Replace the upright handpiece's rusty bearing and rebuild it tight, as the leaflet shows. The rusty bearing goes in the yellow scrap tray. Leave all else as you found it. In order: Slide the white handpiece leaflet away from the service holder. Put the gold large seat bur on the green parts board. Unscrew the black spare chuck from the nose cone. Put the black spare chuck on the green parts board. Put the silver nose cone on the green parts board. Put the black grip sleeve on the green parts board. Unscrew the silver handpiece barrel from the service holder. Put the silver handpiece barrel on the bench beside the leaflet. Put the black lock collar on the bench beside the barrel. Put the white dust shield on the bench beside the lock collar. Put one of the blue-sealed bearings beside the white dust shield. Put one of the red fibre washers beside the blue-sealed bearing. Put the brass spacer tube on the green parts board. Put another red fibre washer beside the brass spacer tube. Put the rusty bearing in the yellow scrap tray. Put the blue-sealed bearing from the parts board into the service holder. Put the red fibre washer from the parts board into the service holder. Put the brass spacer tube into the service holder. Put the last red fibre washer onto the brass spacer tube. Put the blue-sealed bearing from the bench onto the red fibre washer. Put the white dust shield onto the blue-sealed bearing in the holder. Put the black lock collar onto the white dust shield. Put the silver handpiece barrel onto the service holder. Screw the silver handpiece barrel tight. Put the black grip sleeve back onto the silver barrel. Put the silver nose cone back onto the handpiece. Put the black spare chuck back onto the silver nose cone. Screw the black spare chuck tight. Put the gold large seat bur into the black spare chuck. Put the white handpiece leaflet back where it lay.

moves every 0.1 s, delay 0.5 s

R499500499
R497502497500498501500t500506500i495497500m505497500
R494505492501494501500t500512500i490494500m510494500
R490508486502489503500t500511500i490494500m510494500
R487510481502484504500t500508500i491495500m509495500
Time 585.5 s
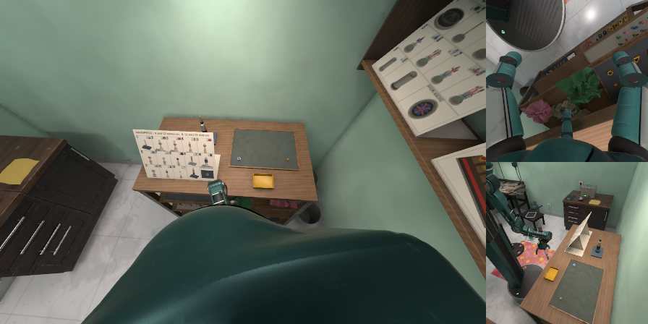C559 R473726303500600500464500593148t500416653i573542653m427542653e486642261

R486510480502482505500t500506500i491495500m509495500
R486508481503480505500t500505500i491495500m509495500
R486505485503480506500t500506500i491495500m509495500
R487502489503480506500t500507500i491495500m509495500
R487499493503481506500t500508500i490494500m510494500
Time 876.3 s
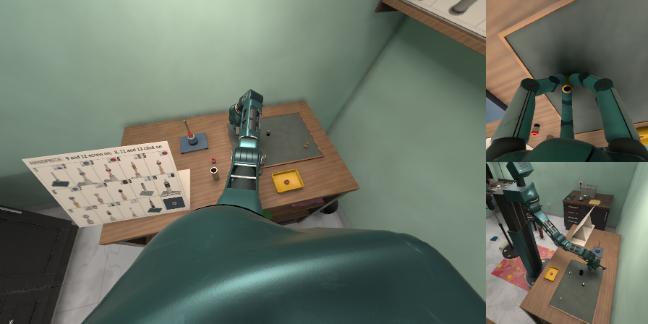C559 R494658391500600500578500437010t500488652i512507652m487507652e501606314

R473461492
R463460490
R458462489
R456463489
R457463489
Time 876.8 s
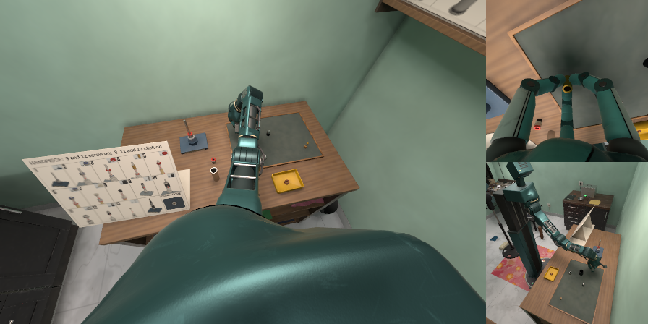C559 R492650391500600500578500437010t500488652i512507652m487507652e500605314

R457463489
R457464489
R455465488500499501500
R453470488
R452480488
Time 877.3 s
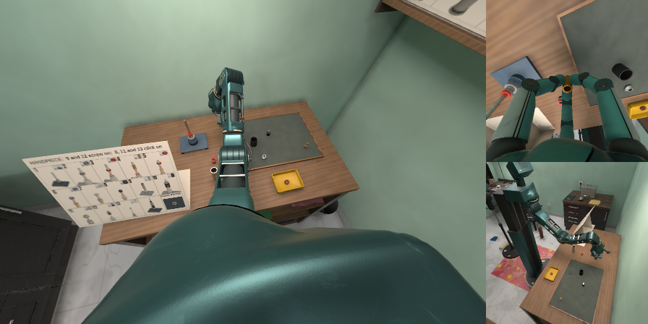C559 R471630386500600501578500437010t500488652i512507652m487507652e489603315

R453490488
R463498490
R475500493
R488501496
hold
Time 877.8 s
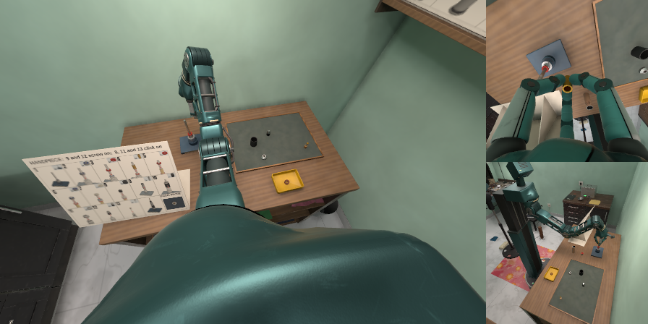C559 R448615381500600501578501438010t500488652i512507652m487507652e475596317

hold
hold
R501506500
R500512501500500501500
R500514500
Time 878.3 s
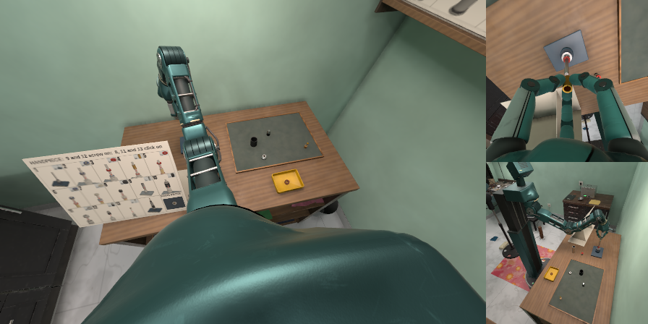C559 R436614378500600500578500438010t500488652i512507652m487507652e468595315

R501512499501500501500
R501515499
R501521499
R501527499
R501530499
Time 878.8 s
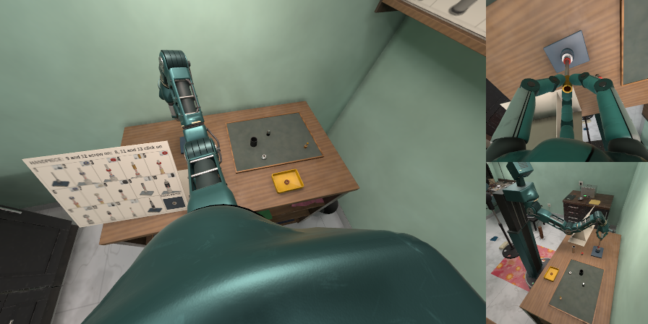C559 R436618378499600500578501438010t500488652i512507652m487507652e469597315

R501531499
R501528499t500510495i487494493m513493493
R501521499
R501514500
R501507500i487494493m513493493
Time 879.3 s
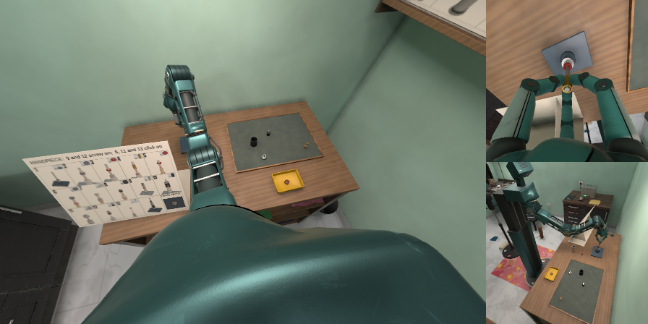C559 R436630378498600501578502438010t500488652i511507651m487507652e470604311

Ri487494493
R501500499i487494494
Ri487494494m514493493
Rt500507496i490496495m510495495
Rt500502499i497499498m504498498
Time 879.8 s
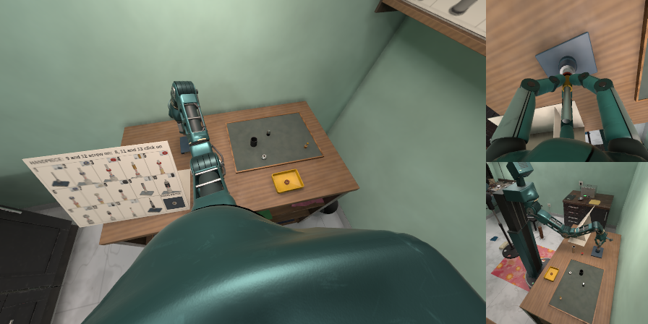C559 R436639378498600501578502438010t500488652i511507651m487507652e471608309

Rt500499500i501500500m499500500
Rt500499500i501501500
Rt500499500i502501500m499501500
Rt500498499m498501499
Rt500493500i505503500m495503500
Rt500492500i505503500m494504500
Ri505503500m496502500
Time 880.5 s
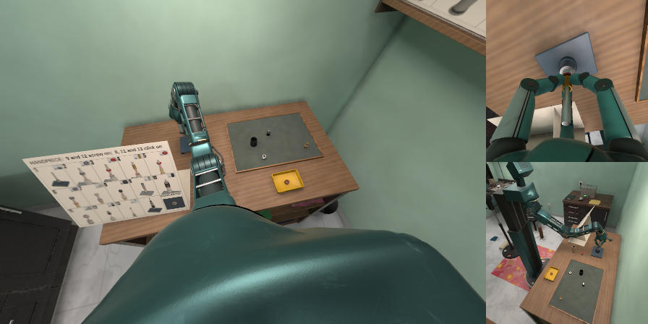C559 R436639378498600501578502438013t500486652i512507652m486508652e471608309

Rm499500500
R500498499
R500488499500502500500
R501476499500504500500
R501460499500506500500
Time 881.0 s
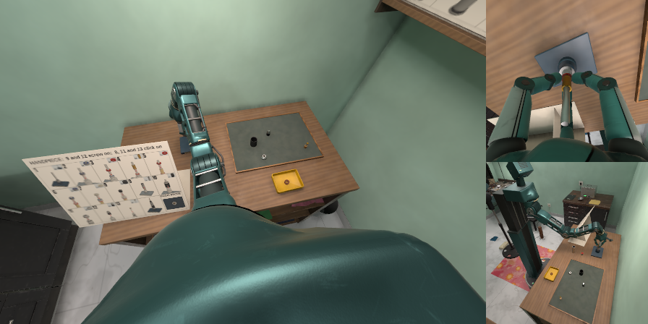C559 R436639378498600501578502438026t500479652i517510652m480511652e471608309

R501452499500508500500
R501452498500508500500
R503462496500507500500t500497500i502501500m498501500
R510476489
R517490482499502499500
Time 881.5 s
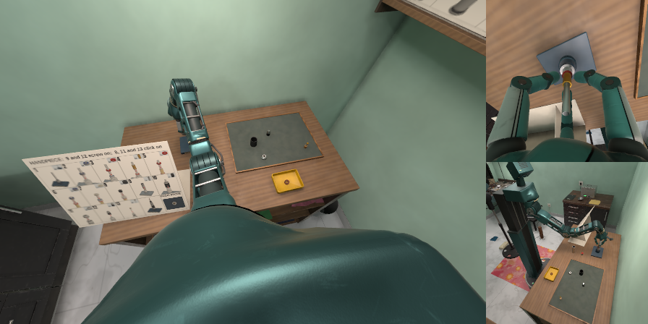C559 R436633378498600501576502435029t500477652i519511652m480511652e470605311

R526507474499501499500
R531521470
R532533468
R531540469499500499500
R529544470
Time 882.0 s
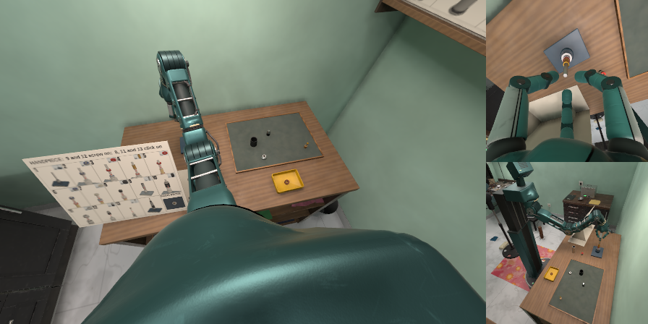C559 R438614376498600502568502427033t500475652i521512652m479512652e469600313

R529544471
R527542473
R523540476
R515533484499500499500
R507525493
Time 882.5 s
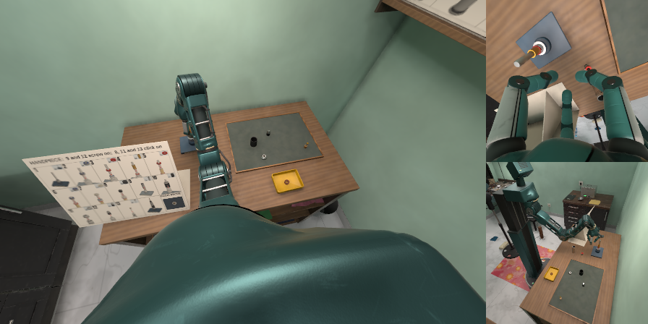C559 R453628361499600501568501426034t500474652i521512652m478513652e479620301

R502514498
hold
hold
hold
R500508499
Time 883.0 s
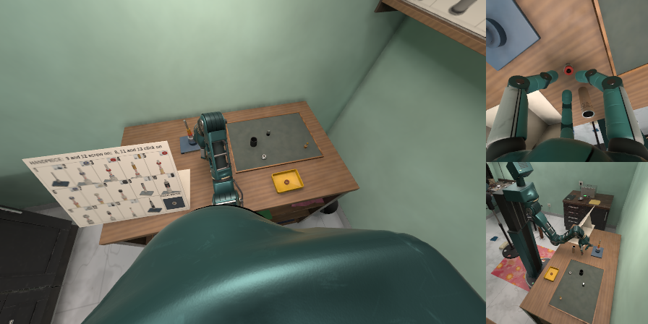C559 R464647350500600500568500426034t500474652i521512652m478513652e485632286

R500517500
R501520499
R501515499
R501508499
R500503499
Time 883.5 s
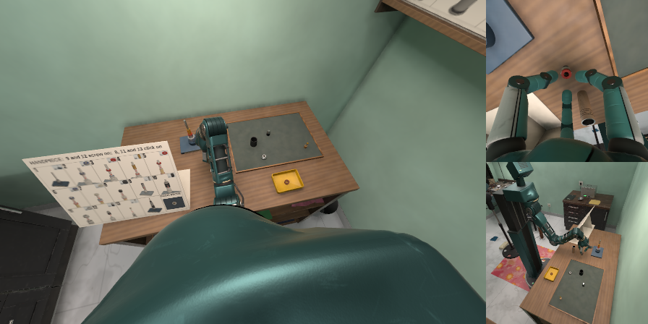C559 R464651350500600500568500426034t500474652i521512652m478513652e486633285

hold
Rt500502500i498499500m502499500
Rt500504500i497498500m504498500
Rt500504500
Rt500504500i497498500m504498500
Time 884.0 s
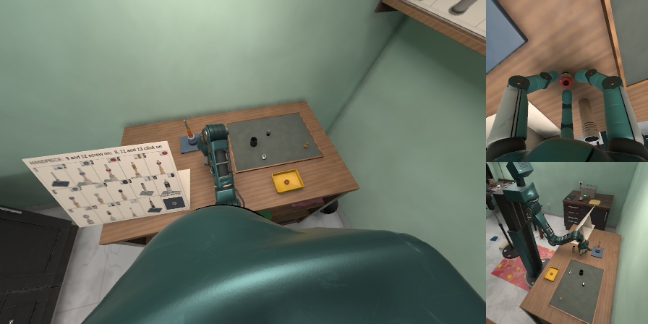C559 R464657350500600500568500426034t500474652i521512652m478513652e486634282

Rt500504500i497498500m504498500
Rt500504500i497498500m504498500
Rt500504500i496498500m504498500
Rt500504500i496498500m504498500
Rt500501500i499500500m501499500
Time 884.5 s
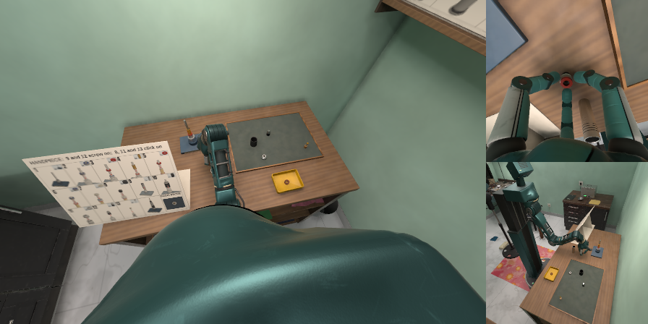C559 R464657350500600500568500426025t500479652i518511652m482510652e486634282

Rt500504498i494497497m506496497
Rt500508496i489494494m511494494
Rt500510495i487492493m514492492
hold
R500498499i488493493
R500490500
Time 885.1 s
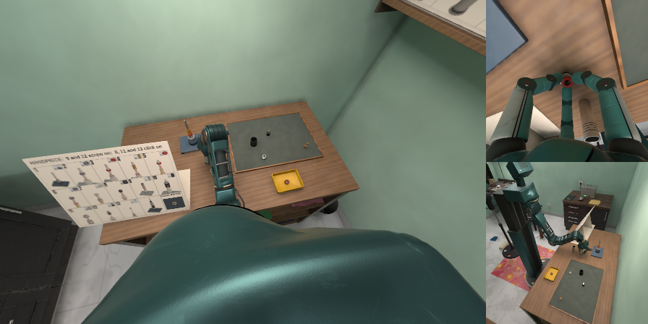C559 R464657350500600500568500426018t500483653i515509653m485509653e486634282

R498479502
R492467507500499500500
R486459513500497500500
R481455518500497500500
R479454520500497500500
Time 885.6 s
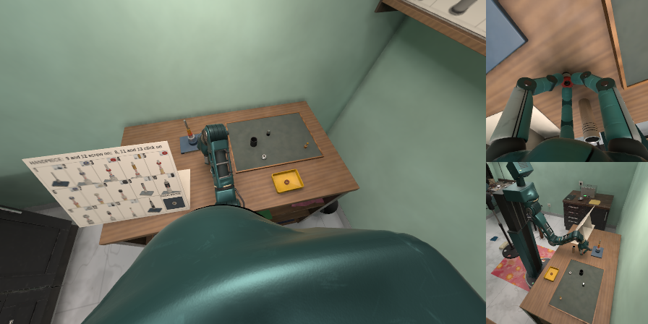C559 R464657350500600500568500426015t500484652i514508652m486508652e486634282

R479454520500496500500
R478454520500496501500
R476457522500496501500
R474463525500496500500
R470476528500495500500
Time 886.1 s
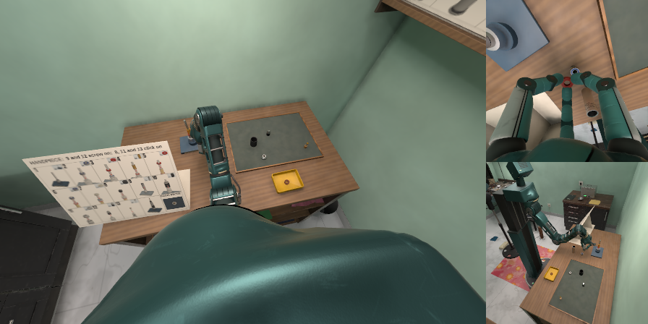C559 R458638356500600500570500429015t500484652i514508652m486508652e481623297

R470488529501495500500
R475497523501496500500
R483500516
R492501507501499501500
hold
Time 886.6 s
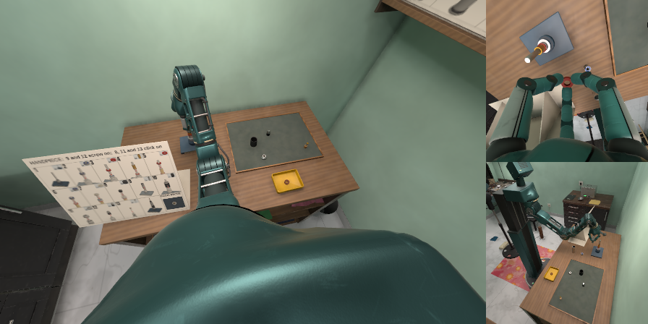C559 R445617369500600499575499434015t500484652i514508652m486508652e472603312

hold
hold
R500508500
R499514500
R499516499
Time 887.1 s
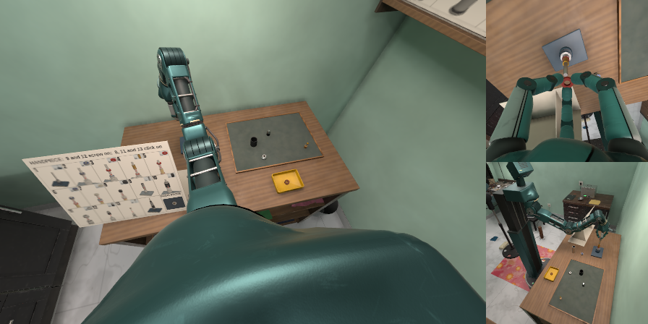C559 R436616378500600499578499438015t500484652i514508652m486508652e468596315

R500514499
R501515498
R501519498
R501526500
R500527500
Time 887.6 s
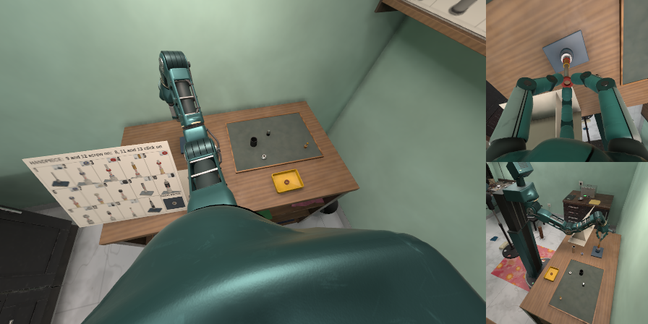C559 R436619378500600500578500438015t500484652i514508652m486508652e468598314

R500523500t500507497i489495495m514492492
R500516499
R501508499
hold
hold
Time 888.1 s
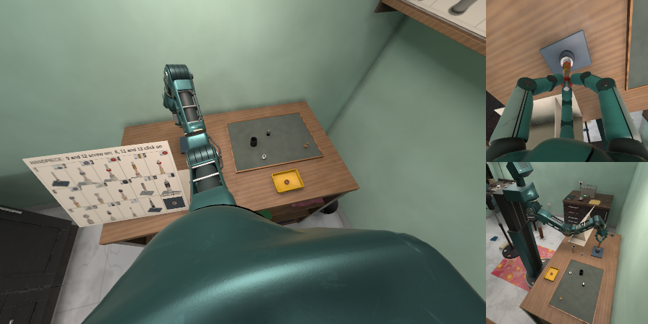C559 R436629378500600500578500438014t500485651i513508651m486508652e469603311

Rt500506497i491496496m510494495
Rt500503499i497499499m504498499
Rt500500499i501500500m499500500
Rt500499500i501501500
Rt500499500i502501500m499501499
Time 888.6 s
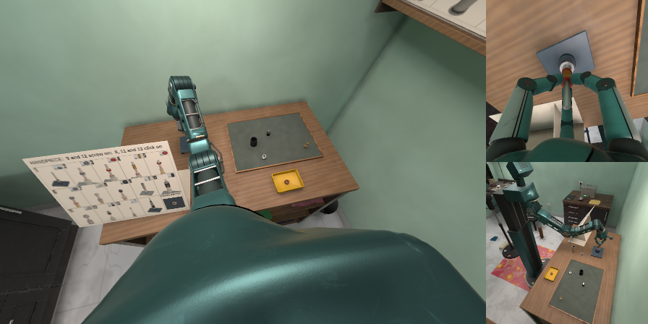C559 R436635378500600500578500438015t500484652i514508652m486508652e470605310

Rt500498500i502501500m499501500
R500500499t500494500i505503500m495503500
Rt500493500i505503500m494503500
Rt500495500
hold
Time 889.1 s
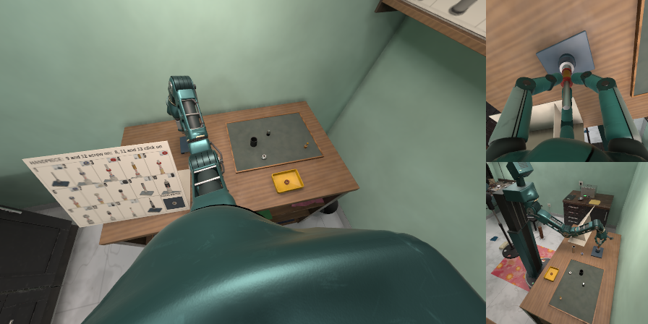C559 R436635378500600500578500438019t500482652i515509652m484509653e470605310

R500498499i502501500
R501489499500502500500
R501477499500505500500
R500464499500507500500
R501457498500509500500t500499500
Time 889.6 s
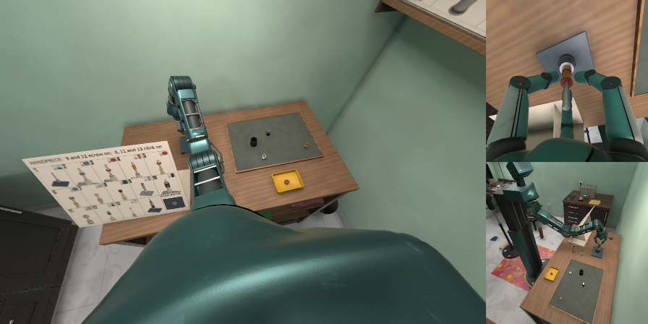C559 R436635378500600500578500438032t500475652i521512652m478512652e470605310

R503459496500508500500
R506470493500506500500
R514485486500504500500
R522498479
R528515473
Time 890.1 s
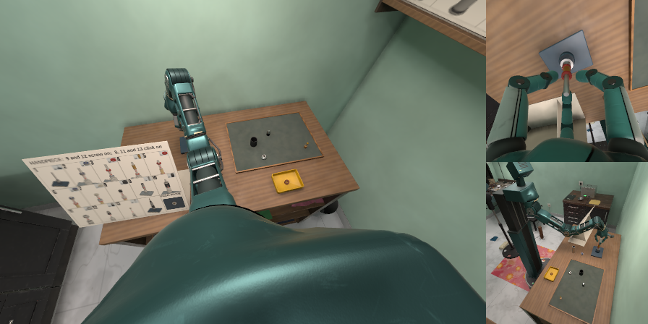C559 R436624378500600500574500432034t500475652i522513652m478513653e468600313

R530528470
R529538470
R528542471
R528544472
R527543473
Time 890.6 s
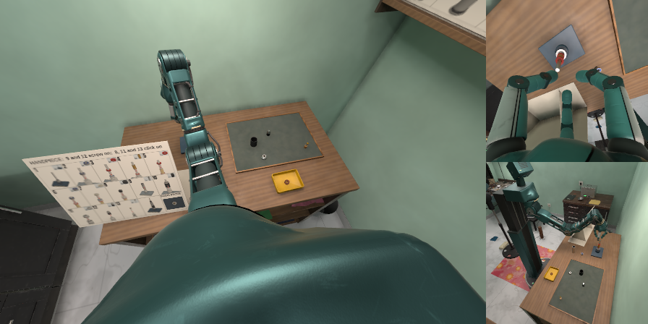C559 R442615372499600501568501426035t500474652i522513652m478513652e471604311

R525542475
R521540479
R514533486
R506523493
R502513498
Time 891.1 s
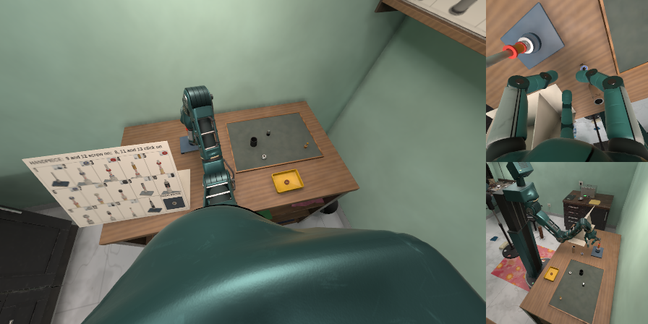C559 R457635357499600501568501426035t500474652i522513652m478513652e482625295

hold
hold
hold
R501508499
R501517499
